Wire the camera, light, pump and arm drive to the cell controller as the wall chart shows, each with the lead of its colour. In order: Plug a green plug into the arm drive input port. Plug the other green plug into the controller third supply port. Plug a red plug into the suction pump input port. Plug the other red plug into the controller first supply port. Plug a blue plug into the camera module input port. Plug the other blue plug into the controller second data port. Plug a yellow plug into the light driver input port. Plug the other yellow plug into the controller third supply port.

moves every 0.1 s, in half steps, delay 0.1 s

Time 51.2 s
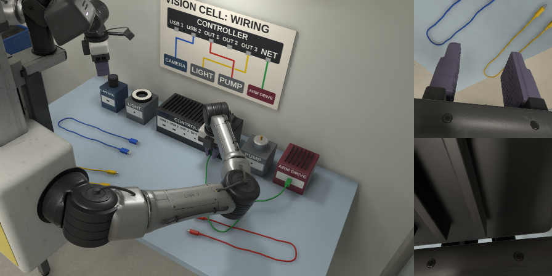C540 R520728503503600505587500452015e532686420 L426665524506600502529500404046e342628530

hold
hold
hold
R498490496502496500500
R494472488500492500500
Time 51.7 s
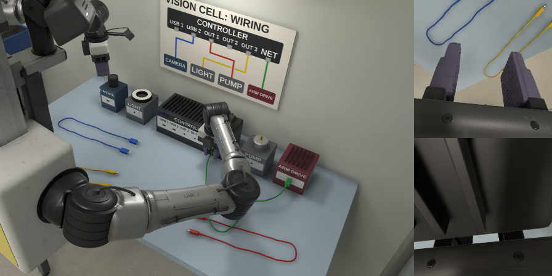C540 R520728503503600505588500452025e532686420 L426665524506600502529500404046e342628531

R491460474500486500500
R491462460500476500500
R493474452500466500504
R497488450500462500500
R499498452500462500506e519490458
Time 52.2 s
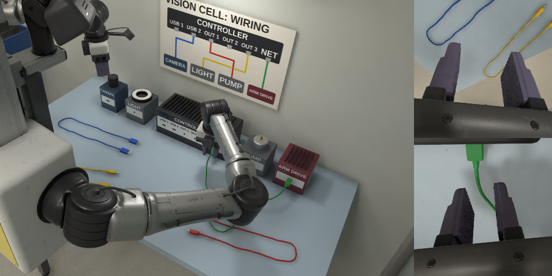C540 R518720494502600506596500471025e536683414 L426665524506600502529500404046e342628531

R499502452498464500500
R501502452498464500500
R501504452500462500500
R499502452500462502505
R499502452500462500500
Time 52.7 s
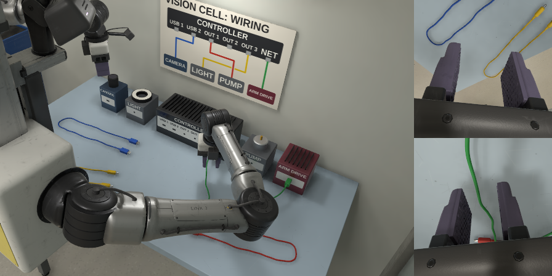C540 R518720482500600507600500505035e540681402 L426665524506600502529500404046e342628531

R501502452500462500500
R501502452500464500500
R501502452498464500504
R501502452498462500500
R501502452500462500500
